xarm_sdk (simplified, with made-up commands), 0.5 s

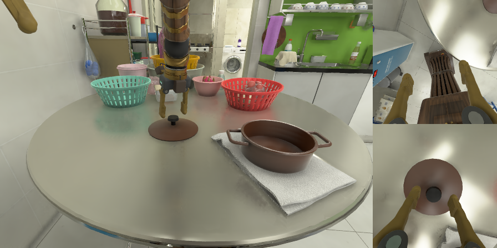R 608 -389 802, 17 -4 -99, -25 -97 0, 62. L 430 -12 1036, 0 0 -100, 0 -100 0, 100. Camera 158 -60 1019, 68 -59 -43, -65 -76 1
right.set_servo_cartesian([607.6, -388.7, 802.5, -179.8, -9.9, -14.3])
right.set_gripper_position(527)
left.set_servo_cartesian([429.6, -11.9, 1035.9, -179.8, 0.1, 0.0])
left.set_gripper_position(850)

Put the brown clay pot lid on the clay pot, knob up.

right.set_servo_cartesian([610.9, -390.1, 777.8, -180.1, -10.2, -14.2])
left.set_servo_cartesian([429.7, -12.4, 1035.8, -179.8, 0.0, 0.0])
